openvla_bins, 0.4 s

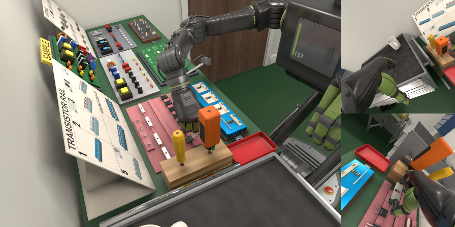R 75 50 770, 9 73 67, 40 59 -70, 31, tips 16 15 108, 16 80 109, 6 44 65, -10 41 58, -22 41 53. L 274 7 406, 10 73 68, 87 -40 30, 96, tips 15 12 123, 21 -106 124, 4 -106 125, -13 -107 122, -28 -104 102. Base. Camera 1431, -10 -73 -68

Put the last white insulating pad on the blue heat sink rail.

191 103 143 128 128 128 43 128 128 128 128 128 128 128 129 128 128 128 128 128 128 128 128 128 128 128 128 128 255 128 128 128 128 128 128 128 128 128 128 128 128 128 128 128 128 128 128
